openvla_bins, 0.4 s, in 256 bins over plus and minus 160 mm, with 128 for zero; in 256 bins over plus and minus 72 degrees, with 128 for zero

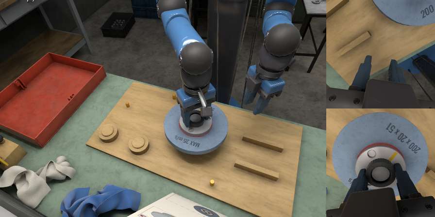R 99 29 697, 11 65 76, 92 -35 17, 54. L 278 -10 705, -1 68 73, -37 -68 63, 36. Base. Camera 1526, -10 -64 -76

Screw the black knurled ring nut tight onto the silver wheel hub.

128 127 128 128 126 125 176 128 128 128 128 128 128 98 128 128 128
